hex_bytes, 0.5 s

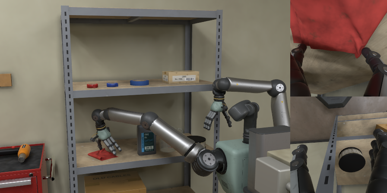R 419 434 1685, 0 100 0, -96 0 -27, 126, tips 0 -75 145, 23 74 147, 0 74 147, -23 74 147. L -244 599 1765, 16 97 19, -74 0 67, 112, tips 0 57 145, 23 -102 130, 0 -73 147, -23 -102 130. Camera 623, 0 15 99, 100 1 0

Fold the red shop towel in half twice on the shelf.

8008008008008008000008008008008008008008008008008008008007E68547B78008008001CA800800800800800800800800800800800800
